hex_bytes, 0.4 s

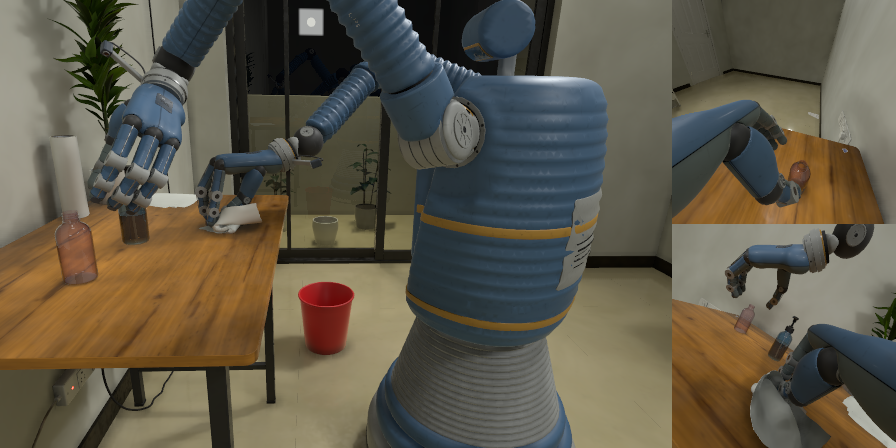R -292 319 1043, -42 87 -26, -81 -48 -33, 0, tips 26 65 198, 39 83 201, 7 81 199, -22 81 194. L -414 180 772, -48 82 -32, -55 0 83, 90, tips 27 -17 198, 37 -132 200, 7 -133 200, -22 -134 194. Camera 1100, 1 30 95, 100 -2 0

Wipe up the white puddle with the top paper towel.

89D7B17E7800800801FFF80080080080080080080080080080080080080080D80A7FF8008016A7800800800800800800800800800800800800
